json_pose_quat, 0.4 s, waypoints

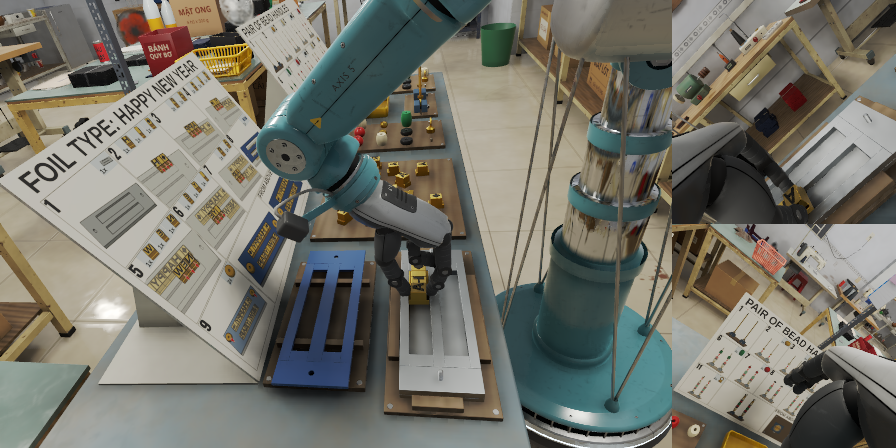R 464 -89 320, 0 0 -100, 100 0 0, 96, tips 15 -12 123, 21 106 124, 4 106 125. L 260 466 32, -4 -2 -100, 97 26 -4, 6, tips 15 -32 124, 16 -60 126, 6 -45 64. Base. Camera 170 821 379, 38 -73 -56, -92 -38 -13
{"right": {"position": [0.464, -0.089, 0.320], "rotation": [0.000, -0.707, -0.707, 0.000], "gripper": 0.096, "thumb": [0.015, -0.012, 0.123], "index": [0.021, 0.106, 0.124], "middle": [0.004, 0.106, 0.125]}, "left": {"position": [0.260, 0.466, 0.032], "rotation": [0.011, -0.609, -0.793, 0.020], "gripper": 0.006, "thumb": [0.015, -0.032, 0.124], "index": [0.016, -0.060, 0.126], "middle": [0.006, -0.045, 0.064]}, "base": [0.000, 0.000, 0.000]}

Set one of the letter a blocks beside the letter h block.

{"left": {"position": [0.260, 0.468, 0.032], "gripper": 0.000, "thumb": [0.016, -0.039, 0.122], "index": [0.017, -0.054, 0.123]}}
